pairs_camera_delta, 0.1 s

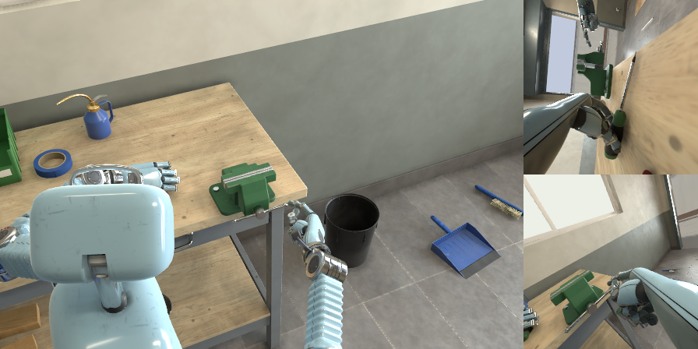R 55 130 1418, -81 12 58, 44 -53 73, 0, tips 34 119 86, 32 167 127, 6 63 69, -10 58 63, -22 57 56. L -302 35 1629, -8 11 99, -99 9 -9, 29, tips 16 -65 128, 24 -112 127, 6 -110 128, -11 -108 122, -28 -110 106. Camera 1116, -1 -75 -66

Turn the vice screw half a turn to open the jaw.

R: position x=+0 y=+0 z=+0 thumb thumb_x=+0 thumb_y=+0 thumb_z=-1 index index_x=+0 index_y=+1 index_z=-1 middle middle_x=+0 middle_y=+0 middle_z=+0 ring ring_x=+0 ring_y=+0 ring_z=+1 little little_x=+1 little_y=+0 little_z=+0 | L: position x=+0 y=+0 z=+0 grip=-18 thumb thumb_x=+1 thumb_y=-14 thumb_z=-3 index index_x=+0 index_y=+10 index_z=-1 middle middle_x=+0 middle_y=+4 middle_z=-1 ring ring_x=+0 ring_y=+1 ring_z=+0 little little_x=+0 little_y=+0 little_z=+0
